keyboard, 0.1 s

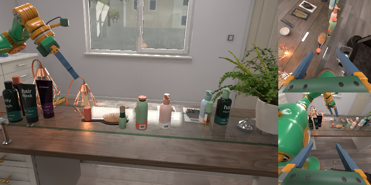R -400 64 215, 17 56 81, 98 0 -21, 80. L -223 149 623, 55 83 8, 37 -16 -91, 80. Camera 354, 1 32 95, 100 -3 0

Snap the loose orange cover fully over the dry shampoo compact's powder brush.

L> d2 f20 s5 q4 j2
